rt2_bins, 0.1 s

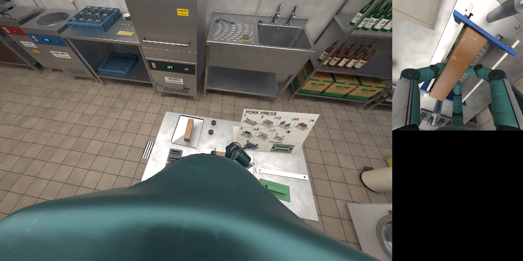R 359 -148 91, 0 0 -100, -100 0 0, 42, tips 0 -38 152, 22 13 150, -21 12 151. Base. Camera 94 11 866, 47 8 -88, 17 -99 0

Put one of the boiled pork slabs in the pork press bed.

0 128 128 128 128 128 128 180 128 128 128 128 128 128 128 128 128 128 128 128
